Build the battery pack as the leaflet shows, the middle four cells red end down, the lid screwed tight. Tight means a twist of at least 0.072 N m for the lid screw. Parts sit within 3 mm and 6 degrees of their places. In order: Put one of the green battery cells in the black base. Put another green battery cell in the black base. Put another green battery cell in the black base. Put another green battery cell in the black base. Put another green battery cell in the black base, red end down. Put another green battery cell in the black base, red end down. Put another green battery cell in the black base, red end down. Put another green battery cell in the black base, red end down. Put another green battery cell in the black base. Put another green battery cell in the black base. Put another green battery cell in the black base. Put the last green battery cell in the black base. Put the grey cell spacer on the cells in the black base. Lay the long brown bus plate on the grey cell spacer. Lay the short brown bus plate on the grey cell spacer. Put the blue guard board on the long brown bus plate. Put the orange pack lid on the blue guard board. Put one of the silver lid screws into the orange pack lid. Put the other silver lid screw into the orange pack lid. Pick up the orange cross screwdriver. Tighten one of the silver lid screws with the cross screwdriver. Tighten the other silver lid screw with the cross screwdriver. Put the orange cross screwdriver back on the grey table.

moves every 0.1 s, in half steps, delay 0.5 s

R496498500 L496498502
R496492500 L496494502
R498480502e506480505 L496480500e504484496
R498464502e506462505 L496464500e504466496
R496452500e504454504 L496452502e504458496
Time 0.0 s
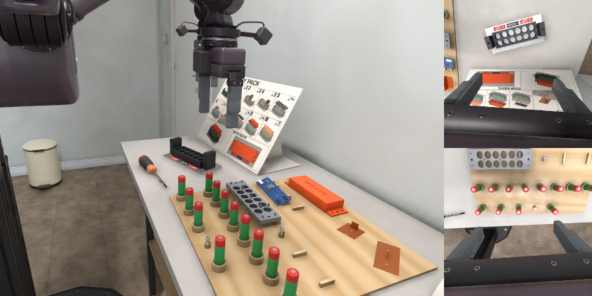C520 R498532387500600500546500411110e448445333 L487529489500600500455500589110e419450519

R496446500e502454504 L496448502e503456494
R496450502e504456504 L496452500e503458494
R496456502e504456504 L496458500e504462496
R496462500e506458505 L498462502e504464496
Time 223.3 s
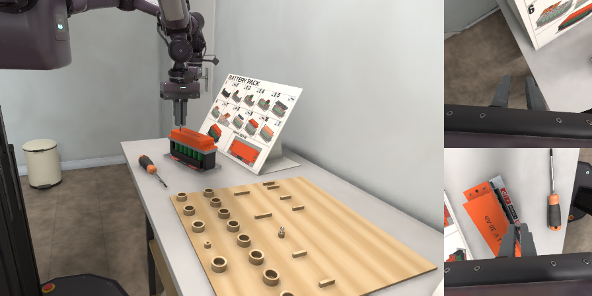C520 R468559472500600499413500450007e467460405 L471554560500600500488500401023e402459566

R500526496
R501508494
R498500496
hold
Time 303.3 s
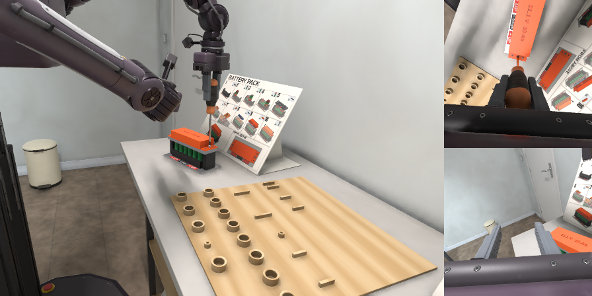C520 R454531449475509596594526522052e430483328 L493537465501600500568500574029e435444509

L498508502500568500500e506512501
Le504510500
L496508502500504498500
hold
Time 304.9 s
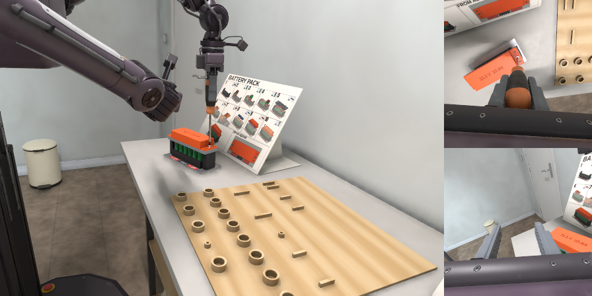C520 R455531449475509596594526522052e430483328 L492537464500600500509500400029e433438506

L496504502500604500500e502506496
L496504502500606500500e504508498
L498504504500606500500e504508498
L498504504500606500500e504508496
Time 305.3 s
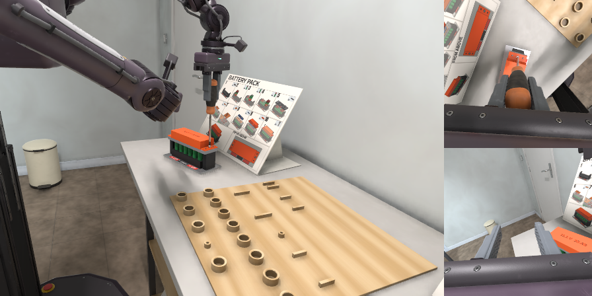C520 R455531449475509596594526522052e430483328 L493537464499600500435499424029e433439505

L498504502500596500500
L498498502500548500500
L496494502500496500500
L496492502500472500500
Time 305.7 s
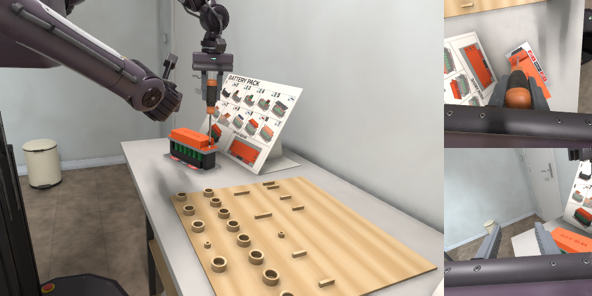C520 R455531449475509596594526522052e430483328 L493538464500600501400500494029e433439505

L496494502500460498500
L496498502500428498500
L496498502498398500500
L498498502498386500500
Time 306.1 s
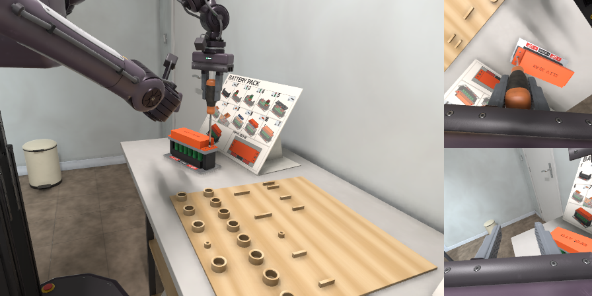C520 R455531449475509596594526522052e430483328 L493537464499600501409499542029e433438504

L498498504500384500500
L496500502500384500500
L496500502500384500500e506518503
L496498502500384500500e504512498
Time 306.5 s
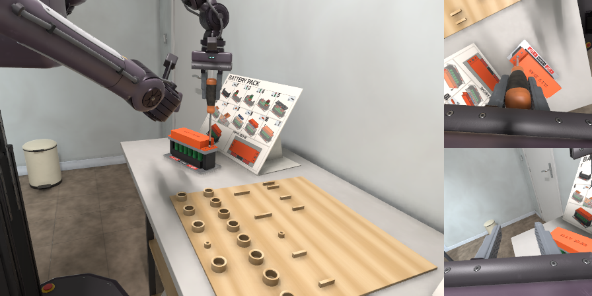C520 R455531449475509596594526522052e429483328 L492537464500600500400500499029e434440506

L496498502500384500500e502506496
L498498502500384500500e500502496
L498498500500384498500e502506496
L496498500500382498500e502506496
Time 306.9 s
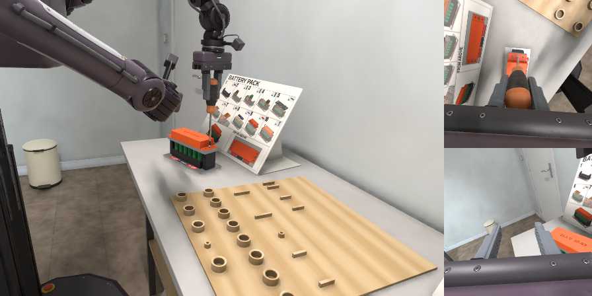C520 R455531449475509596594526522052e429483328 L493537465500600499438499422029e436447511

L496498502500384500500e501500494
L498498504500384500500e501498490
L496498502498382500500e500500496
L496498502498382500500e503504494
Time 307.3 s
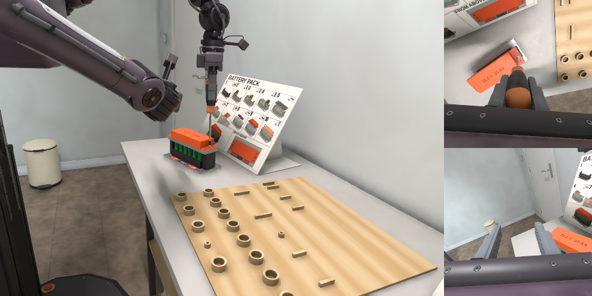C520 R455531449475509596594526522052e429483327 L493537465500600499522499402029e436448511

L496498502500384500500e503504490
L496498502500382500500e501498488
L496498502500382500500e501498490
L496498502500384500500e503506492
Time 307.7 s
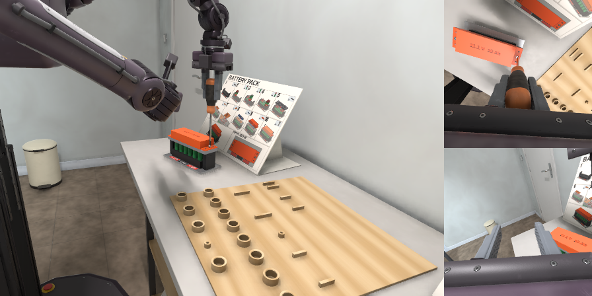C520 R455531449475509596594526522052e429483328 L493537465501600500590499456029e436448511

L496500502500384500500e503506490
L496504502498382500500e501500492
L498506502498398500500
L498506502500480500500
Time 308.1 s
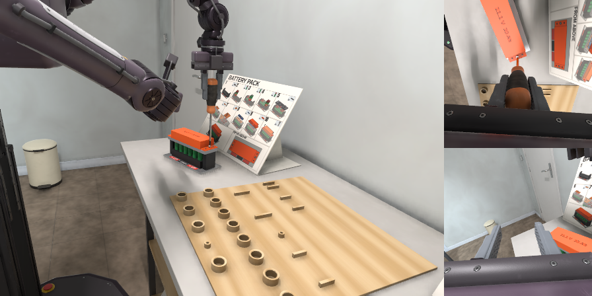C520 R455531449475509596594526522052e429483327 L493537465501600500590499543029e436447511

L498506502500560500500e497488488
L496504502500560500500
L496504502
L496504502500506498500
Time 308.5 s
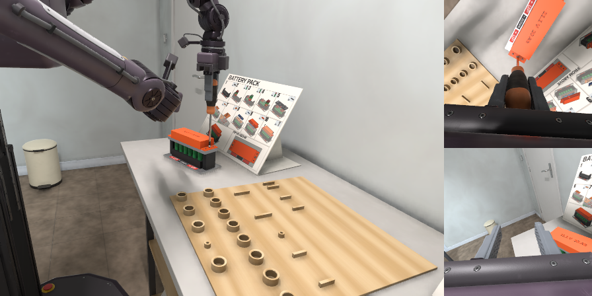C520 R455531449475509596594526522052e429483328 L493537465500600501525499597029e436447510

hold
hold
L498504502500548500500
L498504502500596500500
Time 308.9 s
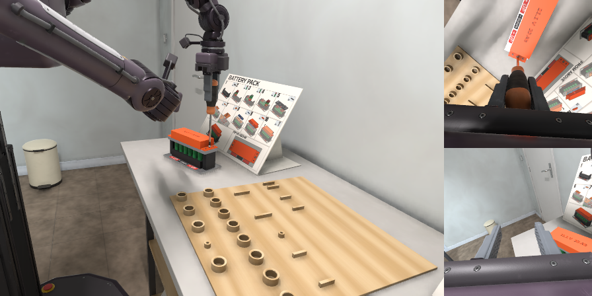C520 R455531449475509596594526522052e430483328 L493538464501600501545499589029e436446509

L498504502500614500500e492476483
L498504502500610498500
L496504502500584498500
L498504502500556498500
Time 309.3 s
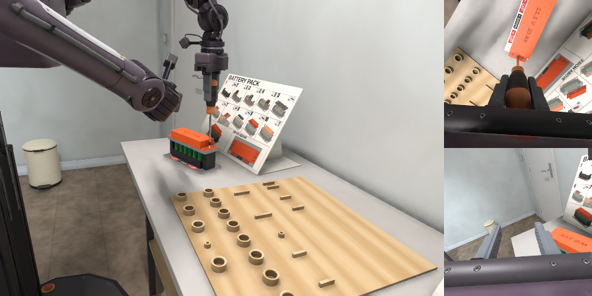C520 R455531449475509596594526522052e430483328 L492538465501600501550499586029e436445510

L498504502500542500500
L498504502500540500500
L498504502500540498500e502506496
L496504502500544498500
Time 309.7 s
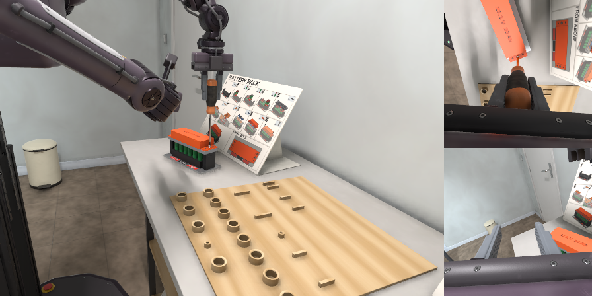C520 R455531449475509596594526522052e430483328 L493538465501600500597499525029e434440507

L498504502500570498500e502504496
L498504502500600500500e504506496
L498504502500612500500e504508496
L496504502500614498500e504508498
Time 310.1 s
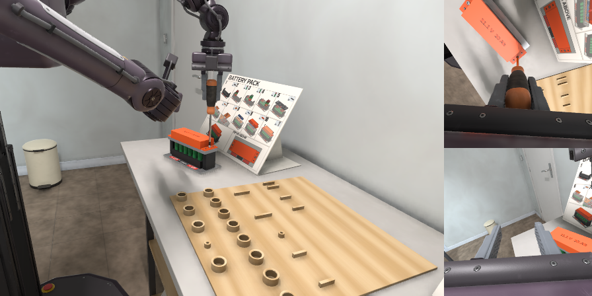C520 R455531449475509596594526522052e430483328 L493538465500600499600500493029e433438506

L496504502500616498500e504508498
L498504502500610500500e504510496
L498504502500584500500
L496504502500556500500
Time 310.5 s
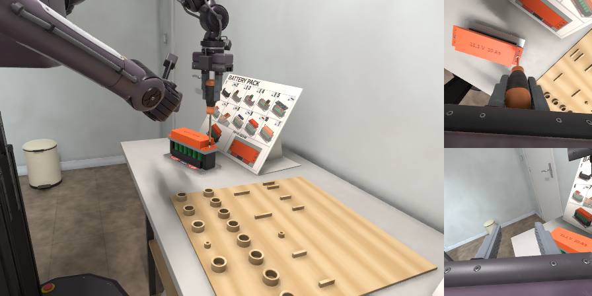C520 R455531449475509596594526522052e430483328 L493538465500600499579500439029e433438506

L496504502500542498500e504508500
L496504502500540500500
L498504504498538500500
L498504502498544500500e504508498
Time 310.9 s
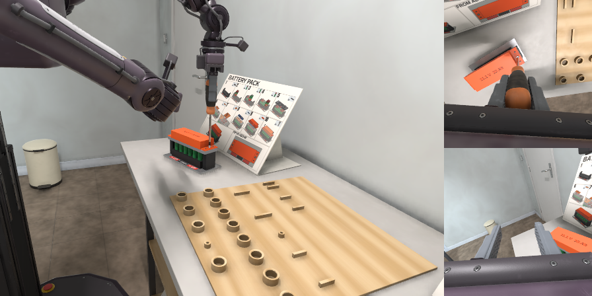C520 R455531449475509596594526522052e430483328 L493538465499600500510500400029e433439506

L496504502500572500500e506514499
L496504502500594500500e507512495
L496504502500580500500e504508498
L496504502500554500500
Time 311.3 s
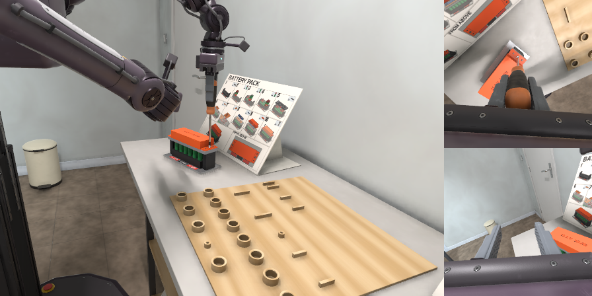C520 R455531449475509596594526522052e430483328 L493538465499600500478500403029e433438505

L496504502500542500500
L496504502498540500500e504508498
L498504502500540500500
L498504502500544500500e506514499
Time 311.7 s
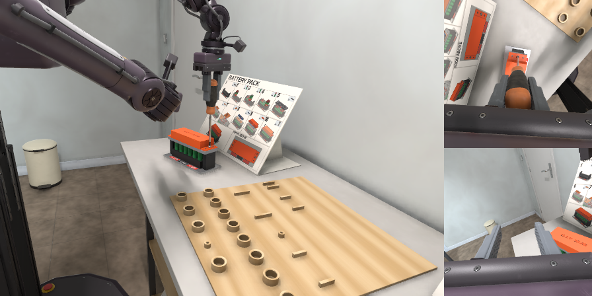C520 R455531449475509596594526522052e430483328 L493538464499600500431500428029e433439505

L496504502500570500500e506514501
L496504504498600500500e502504498
L498504504498612500500e501500494
L496504502500604500500
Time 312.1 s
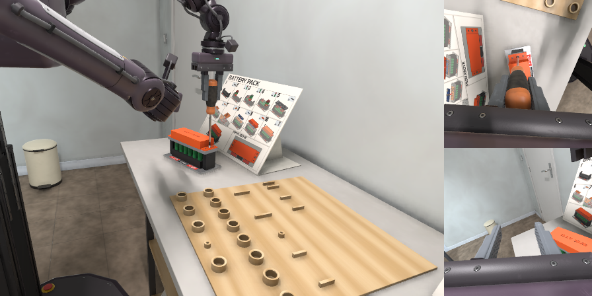C520 R455531449475509596594526522052e430483328 L493538464499600500412500453029e433438505

L496498502
L496494502500502500500
L498492502500482500500
L498494502500484500500
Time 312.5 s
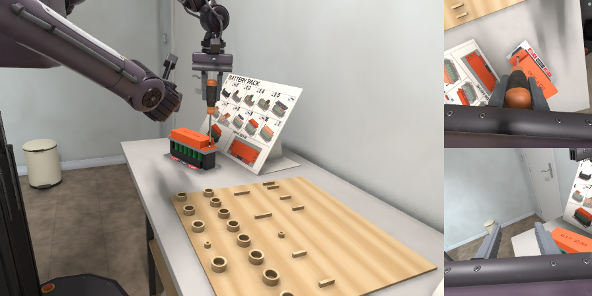C520 R455531449475509596594526522052e430483328 L493538465499600500401499511029e433439505

L496496502500488500500
L496498502500488500500
L496498502500488498500
L496498502500480498500
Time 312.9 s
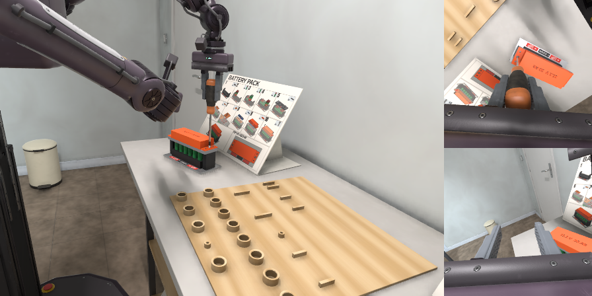C520 R455531449475509596594526522052e429483328 L493537464499600501408499539029e432437504

L496500502500444500500
L498500502498410500500
L498500502498420500500
L496498504500446500500
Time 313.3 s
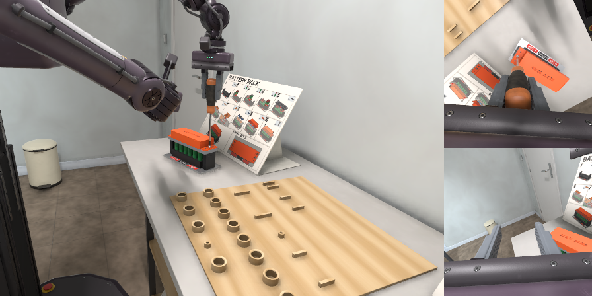C520 R455531449475509596594526522052e429483327 L493537465499600501404499529029e433438504

L496498502500458500500
L496498502500462500500
L496498502500462500500
L496498502500456500500
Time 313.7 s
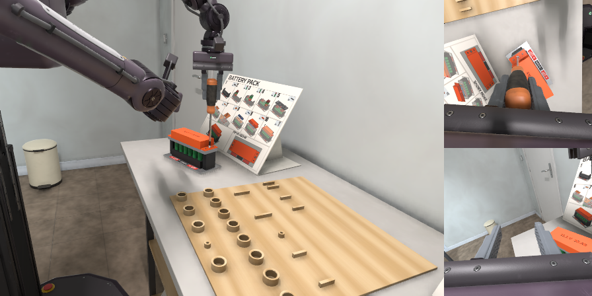C520 R455531449475509596594526522052e429483327 L493537464500600500402500482029e434441507

L498498500500430500500
L498498502500400500500
L496500502500386500500e504514504
L496498504500384500500e500500498
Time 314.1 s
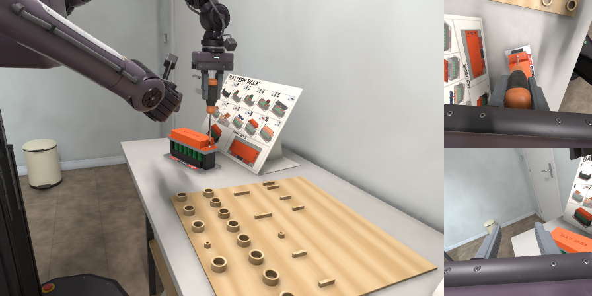C520 R455531449475509596594526522052e429483327 L493537465499600500413499451029e435444509

L496496502500384498500e503502494
L496498500500382498500e502504496
L496500500500382500500e500502496
L496498502500384500500e503506494
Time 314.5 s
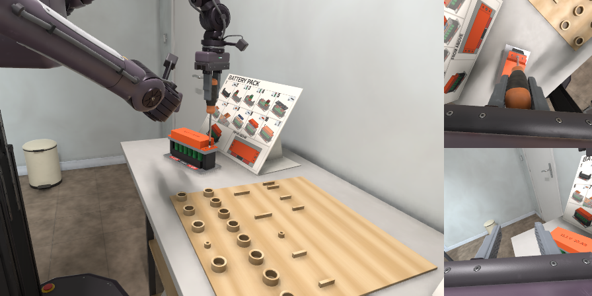C520 R455531449475509596594526522052e429483327 L493537464499600499457499410029e436448510

L498498502500384500500e502508496
L498498502498382500500e500500496
L496498504500382500500e499496494
L496498502500390500500e503506494
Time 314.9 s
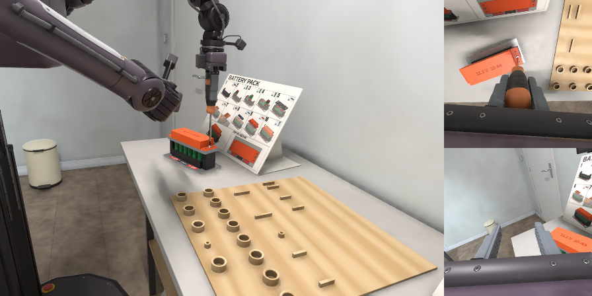C520 R455531449475509596594526522052e429483327 L493537464501600499543499410029e436448511

L496498500500416500500e503504492
L496498502500444500500e501498492
L496498504500460500500
L496498502500462500500e501502494
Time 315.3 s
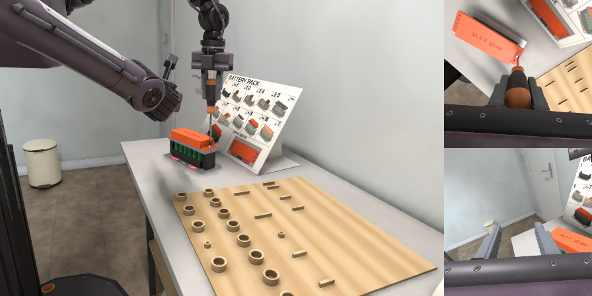C520 R455531449475509596594526522052e429483328 L493537465501600499597499477029e436448512

L498498502500462500500e499496492
L498498502500456500500
L496498502500428500500e500504496
L496500502498398498500e501500494
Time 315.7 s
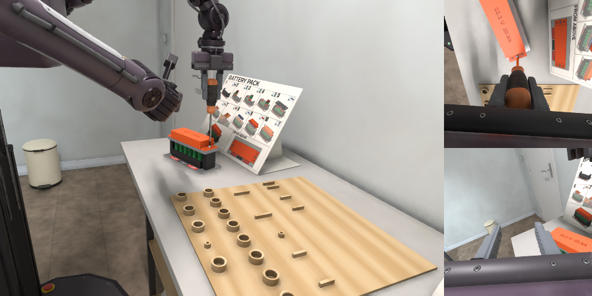C520 R455531449475509596594526522052e430483328 L493537465501600500594499534029e436448511

L496502502500386498500e503506494
L496508502500400500500
L498508502500482500500
L498506504500560500500e497490492
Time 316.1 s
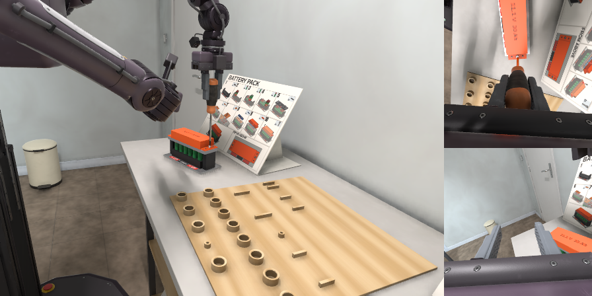C520 R455531449475509596594526522052e430483328 L493537465501600500577499564029e436448511

L498506502500560500500
hold
hold
hold
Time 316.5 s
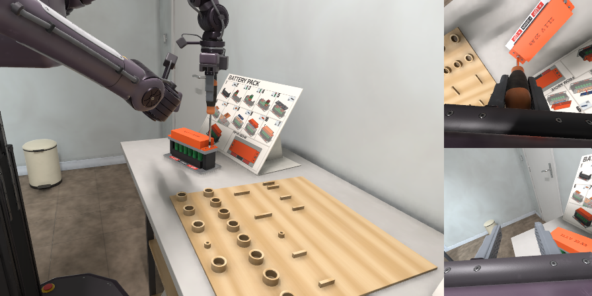C520 R455531449475509596594526522052e430483328 L493537464501600501516499599029e437449511

L498504504498550498500
L498504504498598498500
L498504502500614498500e492472483
L498504500500614498500
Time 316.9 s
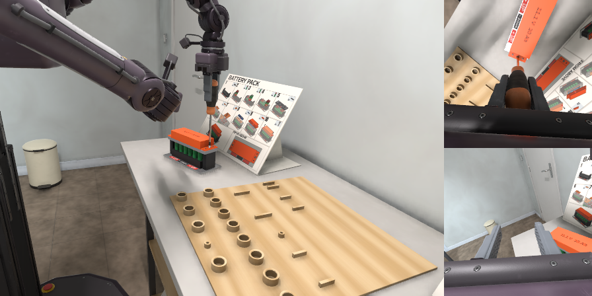C520 R455531449475509596594526522052e430483328 L493538464500600501545499589029e436447510

L498504500500616498500
L498504500500616498500
L498504502500616498500e499496490
L496504502500616498500e502504496
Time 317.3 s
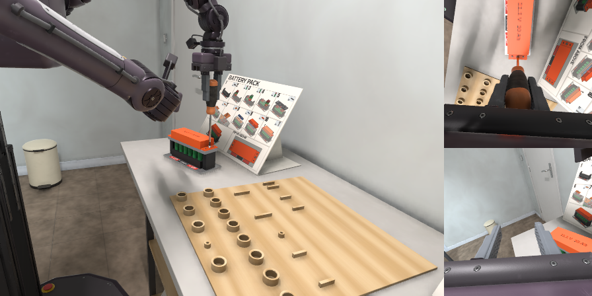C520 R455531449475509596594526522052e430483328 L493538465501600499580500559029e435445510

L498504502500614500500e502506498
L498504502500614500500e502506496
L496504502500616498500e504508498
L496504502500616498500e504508498
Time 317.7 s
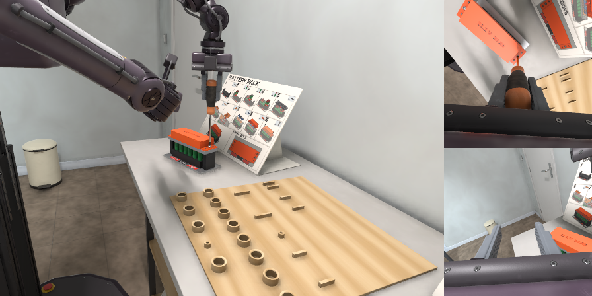C520 R455531449475509596594526522052e430483328 L493538465500600499597500477029e433439506

L498504502498616500500e503506494
L498504502498610500500e503504494
L496504502500584500500
L496504502500556498500e504508498
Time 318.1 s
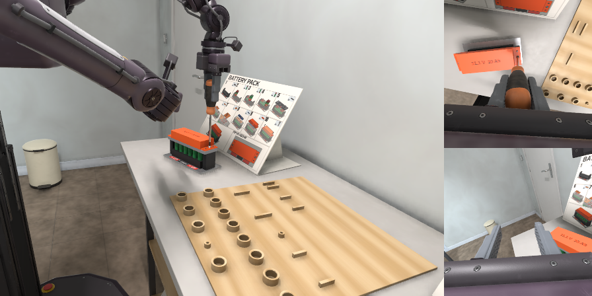C520 R455531449475509596594526522052e430483328 L493538464499600500546500411029e433439505

L496504502500542500500
L498504502498540500500e504508498
L498504504498540500500e506512503
L496504502500544500500
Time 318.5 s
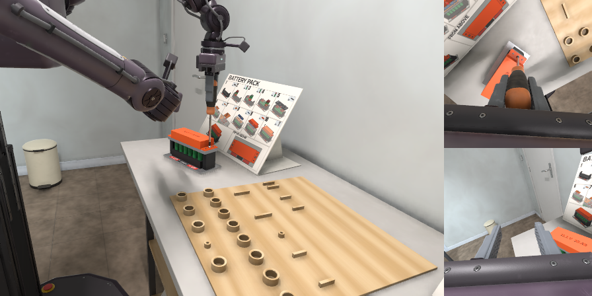C520 R455531449475509596594526522052e430483328 L493538465499600500467500405029e433439505

L496504502500570500500e503504494
L496504502500600500500e504508496
L498504502500612500500e502506496
L498504504500614500500e502504496
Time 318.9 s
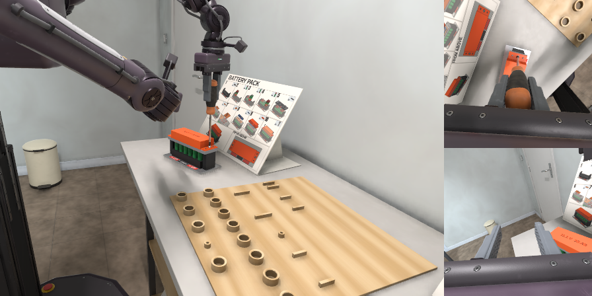C520 R455531449475509596594526522052e430483328 L493538465499600500439500421029e433439505

L496504504500616500500e504508500
L498504502500606500500
L498498502500554500500
L496494502500500500500
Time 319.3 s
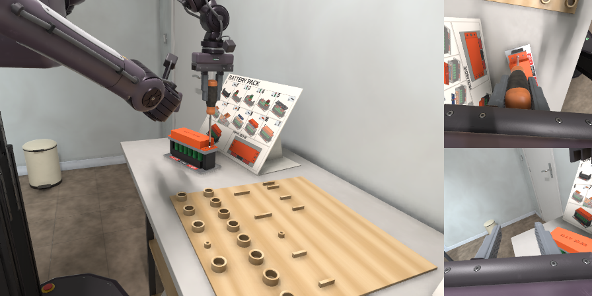C520 R455531449475509596594526522052e430483328 L493538464499600501405500468029e433439505

L496492502500472500500
L496494504500460498500
L496498504500430498500
L496498502498400500500
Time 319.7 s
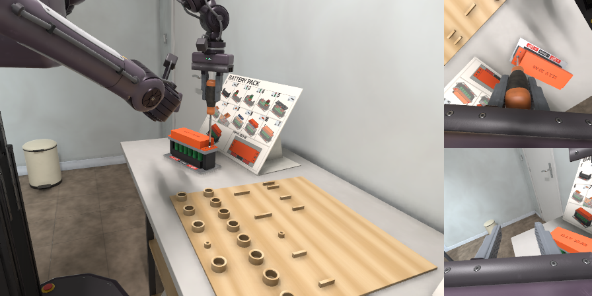C520 R455531449475509596594526522052e430483328 L493538465500600501410499543029e433439504

L498500502498386500500
L498498502500384500500
L496498500500384500500
L496498502500382500500e506520503
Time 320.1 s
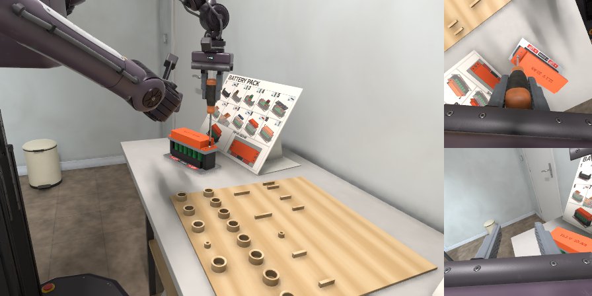C520 R455531449475509596594526522052e429483328 L493537465500600501402500519029e433439505

L496498502500382500500e504512498
L496498502500384500500e502506498
L496500502500384500500e500500496
L498498502500382498500e500500496
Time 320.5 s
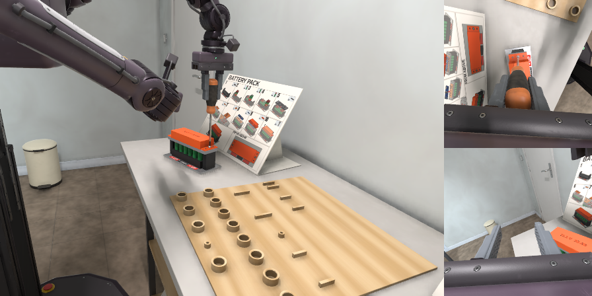C520 R455531449475509596594526522052e429483328 L493537465499600500422500438029e436445509

L498498502500382498500e502506498
L496498502500384500500e502506496
L496498502498384500500e503502494
L496498502498384500500e503502494
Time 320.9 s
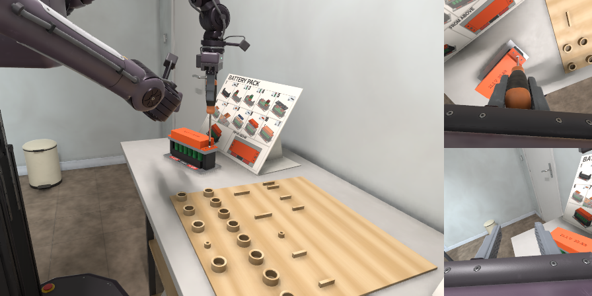C520 R455531449475509596594526522052e429483327 L493537465499600499500499400029e436448511

L496498502500382500500e503506494
L496498502500382500500e501500492
L496500502500384500500e499494490
L496498502500384500500e503504490
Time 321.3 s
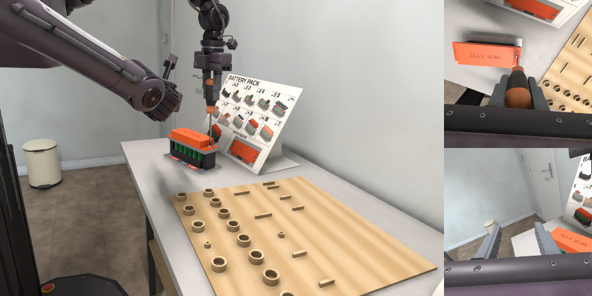C520 R455531449475509596594526522052e429483327 L493537465500600499578499437029e436448512

L496498502498382500500e503504494
L498500502498382500500e503504492
L498502502500382500500e503506490
L496508502500400500500e505512492
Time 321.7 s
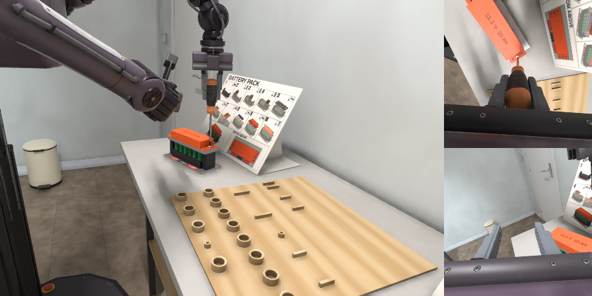C520 R455531449475509596594526522052e429483327 L493537465501600500598499521029e436448512

L496506502500482498500e501498492
L498504502500560498500
L498504502500560500500
hold
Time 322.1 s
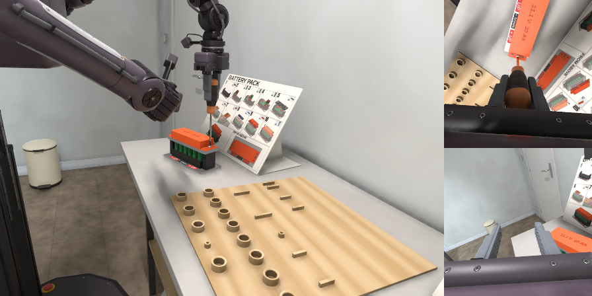C520 R455531449475509596594526522052e429483327 L493537465501600500544499590029e436448511

hold
hold
L498504502500550498500
L496504502500598498500e493478487
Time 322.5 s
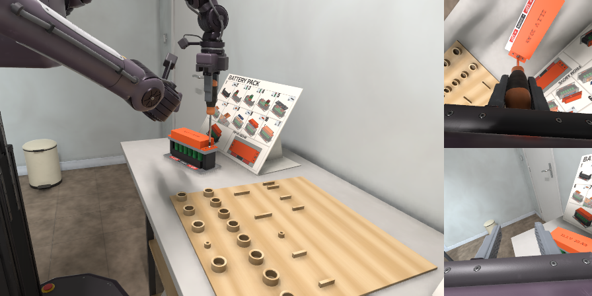C520 R455531449475509596594526522052e430483328 L493538464501600500542499591029e436447510

L498504502500614498500
L498504502500616498500
L498504502500616500500
L498504502500616500500e495488485
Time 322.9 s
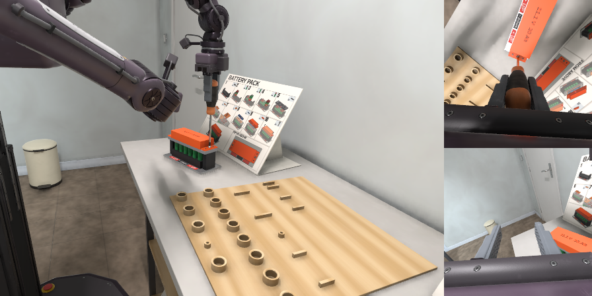C520 R455531449475509596594526522052e430483328 L493538464501600500550499587029e436446510

L496504502500616498500e499496492
L496504502500616498500e502506498
L498504502500616498500e504510498
L498504502500610500500e504508496
